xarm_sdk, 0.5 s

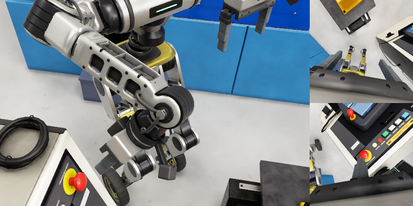R 455 -405 1102, -31 -53 -79, 36 -83 43, 0. L 404 -4 1222, 0 0 -100, 0 -100 0, 110. Camera 814 -539 1676, -56 40 -72, 57 82 1
right.set_servo_cartesian([455.0, -405.4, 1101.7, 151.6, 26.7, 9.5])
right.set_gripper_position(0)
left.set_servo_cartesian([403.7, -4.2, 1222.3, 180.0, 0.0, 0.1])
left.set_gripper_position(850)

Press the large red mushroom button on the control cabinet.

right.set_servo_cartesian([464.6, -416.7, 1071.3, 142.6, 35.3, 9.5])
left.set_servo_cartesian([403.6, -4.4, 1222.3, 180.0, 0.0, 0.1])
